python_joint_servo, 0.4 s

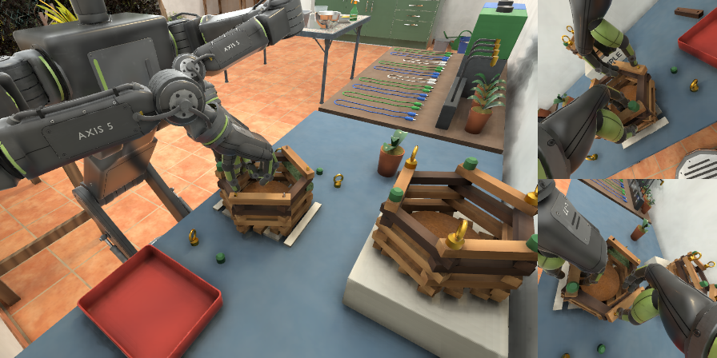R joints 92 38 -86 104 89 -59 6, 476 -47 137, 0 -2 -100, 49 87 -2, 37, tips 13 19 125, 24 71 125, 6 71 125, -9 40 66, -21 39 60. L joints 103 18 -103 127 60 -87 111, 379 2 99, -1 0 -100, -100 3 1, 23, tips 15 -27 124, 24 -66 126, 6 -66 125, -10 -40 66, -22 -40 59. Torso joints 391. Base. Camera 758 -377 482, -46 64 -62, 83 56 -3
right.servo_j([1.605, 0.665, -1.502, 1.815, 1.550, -1.027, 0.105])
right.gripper.move(0.037)
right.move_thumb(0.013, 0.019, 0.125)
right.move_index(0.024, 0.071, 0.125)
right.move_middle(0.006, 0.071, 0.125)
right.move_ring(-0.009, 0.040, 0.066)
right.move_little(-0.021, 0.039, 0.060)
left.servo_j([1.805, 0.314, -1.795, 2.218, 1.050, -1.521, 1.931])
left.gripper.move(0.023)
left.move_thumb(0.015, -0.027, 0.124)
left.move_index(0.024, -0.066, 0.126)
left.move_middle(0.006, -0.066, 0.125)
left.move_ring(-0.010, -0.040, 0.066)
left.move_little(-0.022, -0.040, 0.059)
torso.move(0.391)
base.move(0.000, 0.000, 0.000)

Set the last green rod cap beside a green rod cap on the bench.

right.servo_j([1.584, 0.672, -1.509, 1.820, 1.536, -1.004, 0.103])
right.gripper.move(0.022)
right.move_thumb(0.018, 0.028, 0.124)
right.move_index(0.024, 0.071, 0.126)
right.move_ring(-0.010, 0.040, 0.066)
right.move_little(-0.021, 0.039, 0.059)
left.servo_j([1.806, 0.315, -1.794, 2.217, 1.052, -1.520, 1.929])
left.gripper.move(0.007)
left.move_thumb(0.015, -0.036, 0.123)
left.move_index(0.023, -0.056, 0.124)
left.move_middle(0.006, -0.057, 0.124)
left.move_little(-0.021, -0.040, 0.059)
